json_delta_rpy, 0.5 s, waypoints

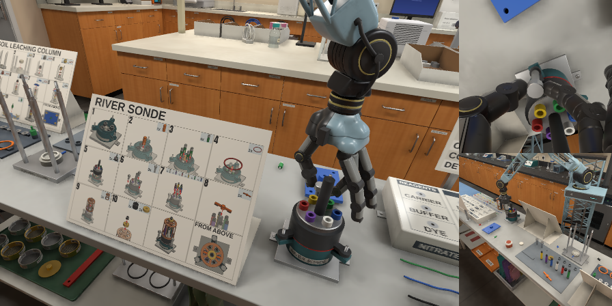R 496 -585 130, 0 0 -100, -64 -77 0, 19, tips 0 -22 175, 30 99 175, 0 19 178, -30 96 175. Base. Camera 3 -413 480, 86 6 -51, 11 -99 6

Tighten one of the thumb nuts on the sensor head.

{"arm": {"position": {"x": 0.9, "y": 0.4, "z": 0.8}, "rotation": {"roll": 0.0, "pitch": 0.0, "yaw": -1.2}, "grip": 0.17, "thumb": {"thumb_x": 0.0, "thumb_y": -4.3, "thumb_z": 0.1}, "index": {"index_x": 0.0, "index_y": 1.8, "index_z": -0.9}, "middle": {"middle_x": 0.0, "middle_y": 4.8, "middle_z": -0.4}, "ring": {"ring_x": 0.0, "ring_y": 1.5, "ring_z": -0.8}}, "base": {"forward": 0.1, "left": 0.0, "turn_left": 0.0}}
